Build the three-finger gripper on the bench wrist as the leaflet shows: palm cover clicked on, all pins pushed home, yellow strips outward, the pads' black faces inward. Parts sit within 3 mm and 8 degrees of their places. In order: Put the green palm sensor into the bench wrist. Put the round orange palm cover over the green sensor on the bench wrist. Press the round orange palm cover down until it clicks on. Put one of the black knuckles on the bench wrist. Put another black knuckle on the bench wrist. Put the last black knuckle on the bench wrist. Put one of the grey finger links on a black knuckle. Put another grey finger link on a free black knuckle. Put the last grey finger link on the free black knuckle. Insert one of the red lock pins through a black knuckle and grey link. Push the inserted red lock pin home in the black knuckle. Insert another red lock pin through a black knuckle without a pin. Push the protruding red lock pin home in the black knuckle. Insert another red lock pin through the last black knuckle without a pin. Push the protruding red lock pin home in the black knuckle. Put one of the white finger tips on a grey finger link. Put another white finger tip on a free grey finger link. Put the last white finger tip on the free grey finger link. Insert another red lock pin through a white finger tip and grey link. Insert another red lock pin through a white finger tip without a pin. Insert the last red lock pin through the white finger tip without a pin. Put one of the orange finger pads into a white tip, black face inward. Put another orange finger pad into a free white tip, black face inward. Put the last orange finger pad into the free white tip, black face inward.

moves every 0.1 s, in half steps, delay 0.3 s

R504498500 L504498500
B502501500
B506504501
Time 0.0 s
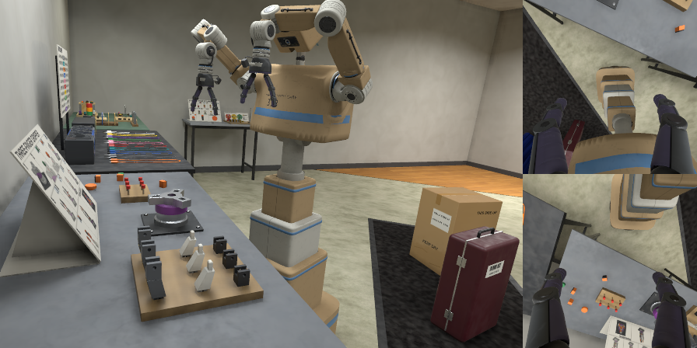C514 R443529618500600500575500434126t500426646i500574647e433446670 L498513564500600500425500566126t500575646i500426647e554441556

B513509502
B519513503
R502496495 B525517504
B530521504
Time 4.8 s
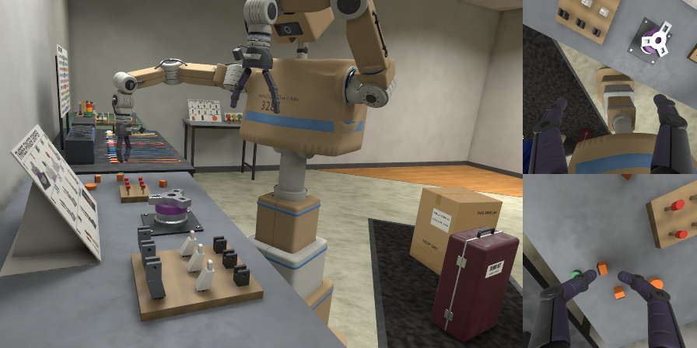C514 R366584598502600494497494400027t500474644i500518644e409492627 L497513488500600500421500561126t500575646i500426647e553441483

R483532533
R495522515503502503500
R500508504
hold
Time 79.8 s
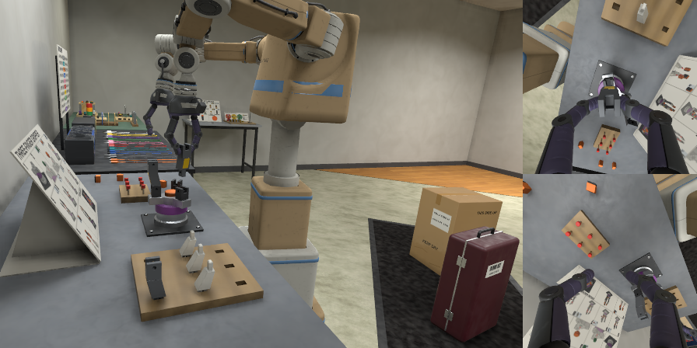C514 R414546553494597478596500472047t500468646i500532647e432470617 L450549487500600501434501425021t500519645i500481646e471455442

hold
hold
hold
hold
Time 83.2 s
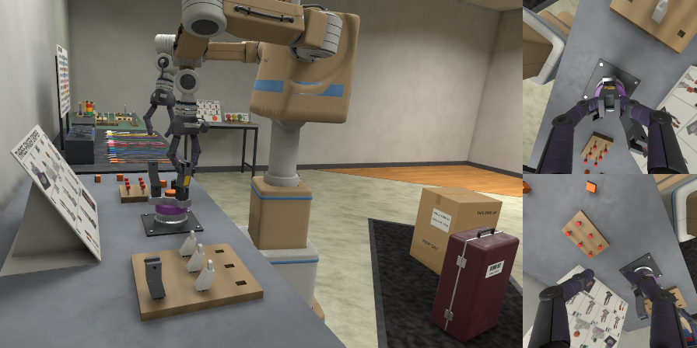C514 R414546553494597478596500472047t500468646i500532647e432470617 L450560487499600500442500419021t500519645i500481646e469463445

hold
Lt500485494i500522491
Lt500501500i500501500
Lt500502500i500498500
Lt500504500i500496500
Lt500509500i500491500
Lt500511500i500490500
Lt500507500i500493500
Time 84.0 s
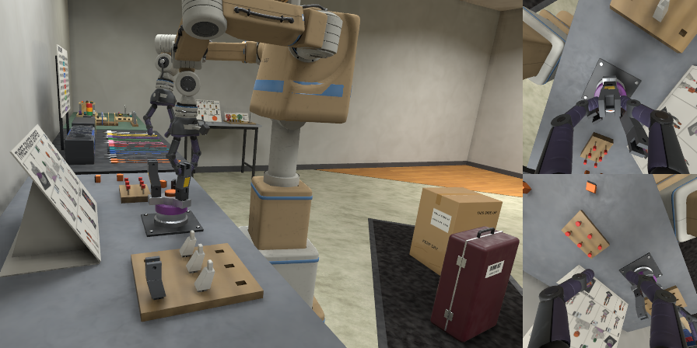C514 R415546553494597478596500472047t500468646i500532647e432470617 L450561487499600500442500419025t500521645i500479646e469464445

hold
L502488499t500500501
L502472499
L502454495500498500500
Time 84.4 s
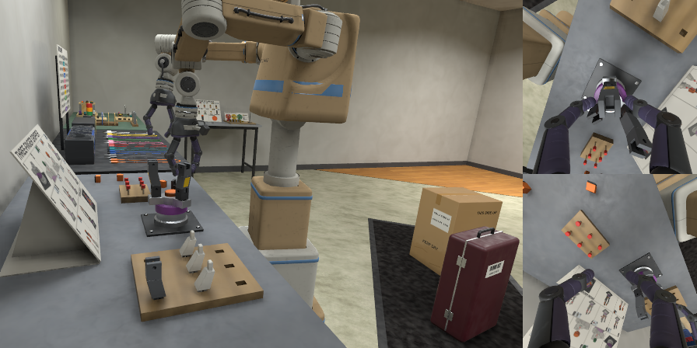C514 R414546553494597478596500472047t500468646i500532647e432470617 L450561487499600500442500419045t500531645i500470646e469464445

L503440486499496498500
L506442457499492496500
L514462415496488495500
L517486386493482494500e547486434
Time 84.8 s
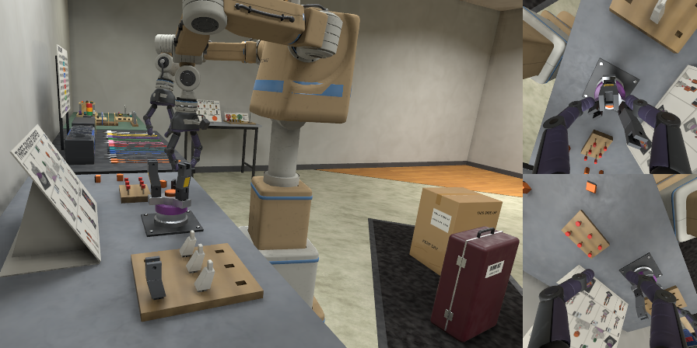C514 R414546553494597478596500472047t500468646i500532647e432470617 L450556487499600500442500419045t500531646i500469646e470461444

L519510379493476494500e549500438
L515522376493470494500e545514446
L514526378491468495500e542514453
L516530378491464495500
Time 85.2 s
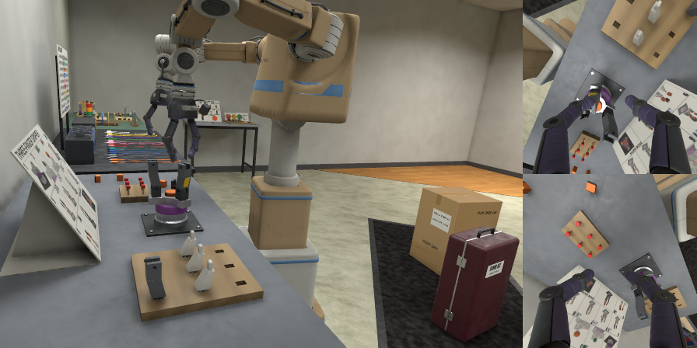C514 R415546553494597478596500472047t500468646i500532647e432470618 L452548471502600498450499414045t500531646i500469646e478455432

L518534381492460497500
L516536384491458499500
L513540385493454503500
L510544389497452508500
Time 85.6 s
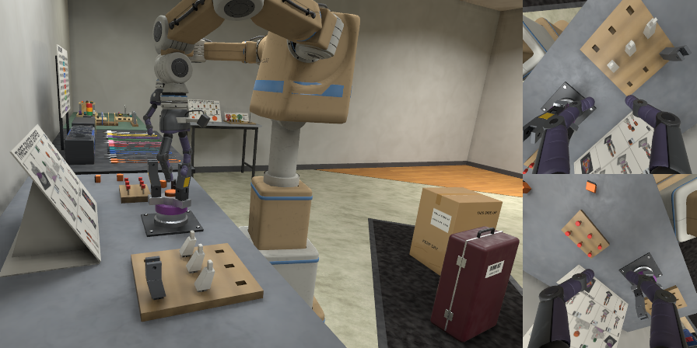C514 R414546553494597478596500472047t500468646i500532647e432470618 L455554443507600494472497404045t500531646i500469646e488458420

L508548385499450509500
L506550390503450512500
L502552407503456514500
L499556432503468512500
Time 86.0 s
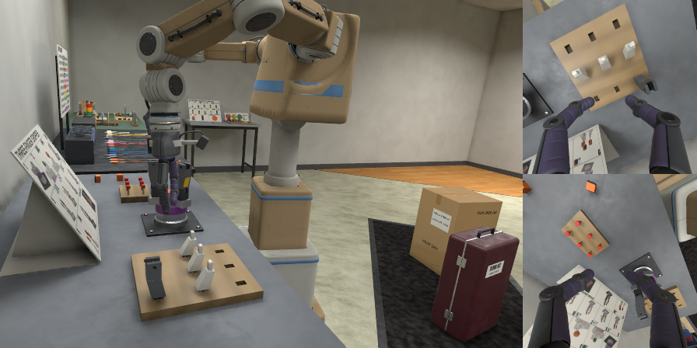C514 R415546552494597478596500472047t500468646i500532647e432470618 L457564417509599494506494400045t500531646i500469646e496465414

L498556468501482508500
L497550493500492506500
L497536503
L500520504
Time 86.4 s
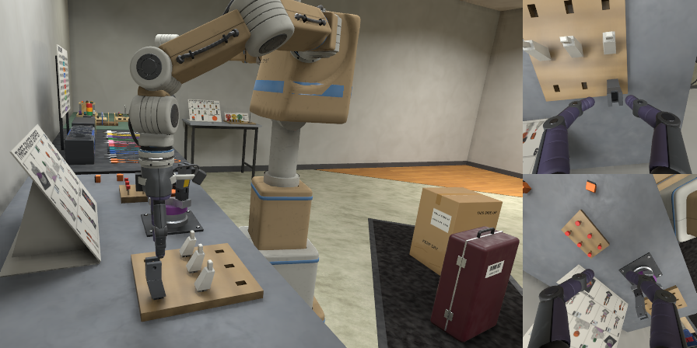C514 R415546552494597478596500472047t500468646i500532647e432470618 L458576396503600499538498407045t500531646i500469646e499474412

hold
L501498504500500500500
hold
hold
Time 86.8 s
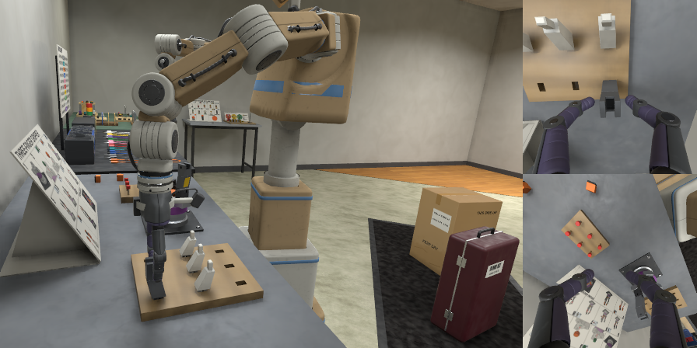C514 R415546553494597478596500472047t500468646i500532647e432470618 L457585394501600500541500409045t500531646i500469646e497481415

hold
hold
hold
L502494506
hold
